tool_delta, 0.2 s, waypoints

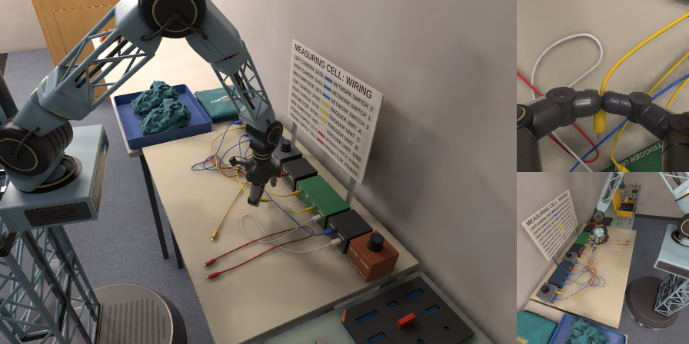R 6 824 904, -6 100 1, 28 0 96, 0, tips 0 -13 158, 30 107 171, 0 7 161, -30 100 174. Base. Camera 909, 1 62 79, 100 -1 0

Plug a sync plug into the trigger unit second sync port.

R461515501502501460500t500506497i500501499m500489493r500500500 B500500500
